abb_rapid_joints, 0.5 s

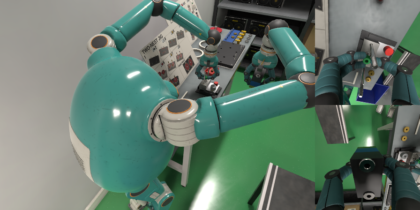R joints 101 55 -74 84 101 -93 -61, 525 -169 1037, 0 2 -100, -39 92 2, 32, tips 0 -25 145, 12 24 146, -12 24 146. L joints 113 41 -108 86 -68 64 7, 500 81 920, -1 0 -100, 61 -79 -1, 7, tips 0 14 129, 12 -10 131, -12 -11 131. Torso joints 475. Base. Camera -222 -502 1619, 40 59 -70, 80 -60 -4
T_ROB_R: MoveAbsJ [100.6,55.2,-73.9,84.4,100.8,-92.6,-61.4], vmax, fine, tool0;
T_ROB_R: g_MoveTo 31.7;
T_ROB_R: Set_thumb [0.0,-24.8,144.9];
T_ROB_R: Set_index [11.5,24.2,146.3];
T_ROB_R: Set_middle [-11.5,24.0,146.0];
T_ROB_L: MoveAbsJ [113.1,40.8,-108.4,86.5,-67.5,63.6,7.1], vmax, fine, tool0;
T_ROB_L: g_MoveTo 7.3;
T_ROB_L: Set_thumb [0.0,13.8,129.4];
T_ROB_L: Set_index [11.5,-10.4,130.5];
T_ROB_L: Set_middle [-11.5,-10.7,130.6];
Set_torso [474.9];
Set_base [0.0,0.0,0.0];

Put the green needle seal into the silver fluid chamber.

T_ROB_R: MoveAbsJ [100.7,55.2,-73.9,84.4,100.9,-92.7,-61.4], vmax, fine, tool0;
T_ROB_R: g_MoveTo 16.6;
T_ROB_R: Set_thumb [0.0,0.5,134.8];
T_ROB_R: Set_index [11.5,2.9,138.9];
T_ROB_R: Set_middle [-11.5,1.2,137.2];
T_ROB_L: MoveAbsJ [112.4,40.4,-108.8,86.5,-68.3,62.6,7.6], vmax, fine, tool0;
T_ROB_L: g_MoveTo 5.7;
T_ROB_L: Set_thumb [0.0,12.5,129.6];
T_ROB_L: Set_index [11.5,-9.9,130.2];
T_ROB_L: Set_middle [-11.5,-10.1,130.2];
Set_base [-0.1,-0.1,0.0];
